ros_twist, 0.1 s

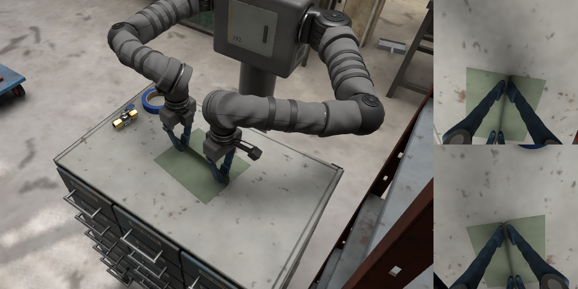R 525 20 14, 0 0 -100, -98 17 0, 2. L 554 180 14, 0 0 -100, 98 -17 0, 2. Camera 1036 476 778, -56 -36 -75, -55 83 1

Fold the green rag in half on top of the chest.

right_twist: {linear: {x: -0.007, y: 0.002, z: 0.133}, angular: {x: 0.00, y: 0.00, z: 0.00}}
right_gripper: {position: 0.000}
left_twist: {linear: {x: -0.007, y: 0.001, z: 0.128}, angular: {x: 0.00, y: 0.00, z: 0.00}}
left_gripper: {position: 0.001}
